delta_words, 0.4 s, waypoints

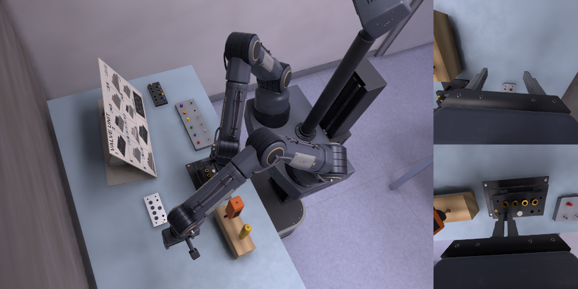R 161 1232 567, 0 100 1, -42 -1 91, 7. L 27 1217 315, 0 100 0, -91 0 -41, 80. Base. Camera 1349, 11 86 49, 99 -12 0

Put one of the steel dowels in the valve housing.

R down 4 away 1 tipaway 0 close 7 L right 0 tipaway 0 B500500500
